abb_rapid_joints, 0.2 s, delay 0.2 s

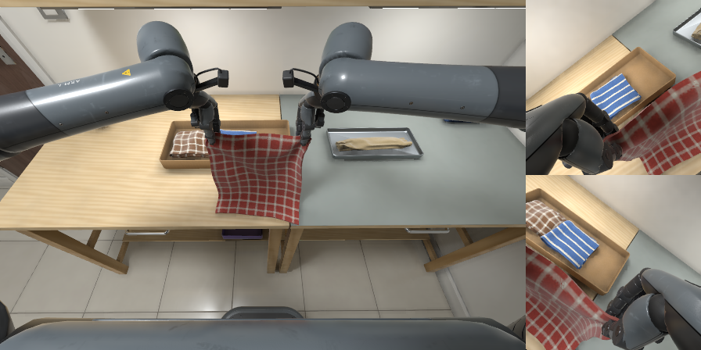R joints 79 69 -75 123 79 -74 75, 516 -102 257, -35 7 -93, 94 2 -35, 0, tips 18 40 123, 24 55 124, 6 50 125, -14 43 56. L joints 63 67 -57 124 75 -83 69, 514 124 258, -36 -6 -93, -93 3 36, 0, tips 17 -45 121, 25 -58 124, 6 -53 123, -14 -43 56. Torso joints 688. Base. Head 0 54. Camera 124 0 652, 58 0 -81, 0 -100 0
T_ROB_R: MoveAbsJ [79.1,68.7,-74.9,123.4,78.9,-74.2,74.7], vmax, fine, tool0;
T_ROB_R: g_MoveTo 0.0;
T_ROB_R: Set_thumb [18.3,40.1,122.6];
T_ROB_R: Set_index [24.2,55.1,123.7];
T_ROB_R: Set_middle [5.6,49.7,125.0];
T_ROB_R: Set_ring [-13.5,42.6,56.2];
T_ROB_L: MoveAbsJ [62.8,67.1,-57.0,123.7,74.6,-83.4,69.3], vmax, fine, tool0;
T_ROB_L: g_MoveTo 0.0;
T_ROB_L: Set_thumb [17.0,-44.9,121.1];
T_ROB_L: Set_index [24.5,-58.3,124.5];
T_ROB_L: Set_middle [5.6,-53.3,122.8];
T_ROB_L: Set_ring [-13.5,-42.6,56.0];
Set_torso [687.7];
Set_base [0.0,0.0,0.0];
Set_head [-0.1,54.4];

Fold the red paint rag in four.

T_ROB_R: MoveAbsJ [76.8,64.5,-77.2,117.4,72.6,-70.8,73.9], vmax, fine, tool0;
T_ROB_R: Set_thumb [22.0,73.4,104.6];
T_ROB_R: Set_index [23.2,38.9,116.5];
T_ROB_R: Set_middle [5.6,31.6,113.3];
T_ROB_R: Set_ring [-13.4,42.6,56.1];
T_ROB_L: MoveAbsJ [61.8,63.3,-59.9,117.6,68.5,-79.8,67.1], vmax, fine, tool0;
T_ROB_L: Set_thumb [21.3,-72.4,105.4];
T_ROB_L: Set_index [22.5,-39.0,115.7];
T_ROB_L: Set_middle [5.6,-40.2,115.2];
T_ROB_L: Set_ring [-13.4,-42.6,56.0];
Set_base [-0.1,0.0,0.0];
